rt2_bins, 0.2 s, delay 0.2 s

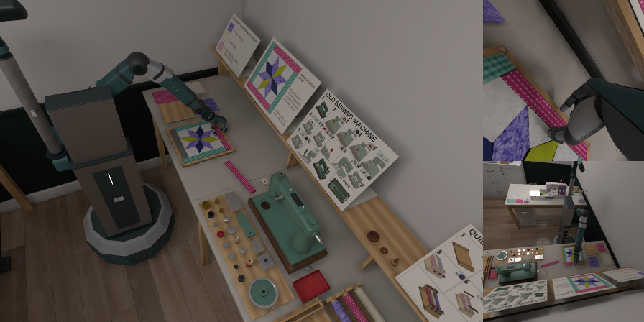R -70 -612 35, -18 0 -98, 2 -100 0, 21, tips 15 21 124, 15 73 125, 6 43 74. Base. Camera -1230 -117 1247, 58 -32 -75, -42 -91 7

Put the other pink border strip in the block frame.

0 128 129 147 128 128 128 197 128 128 128 128 128 128 128 128 128 128 128 128
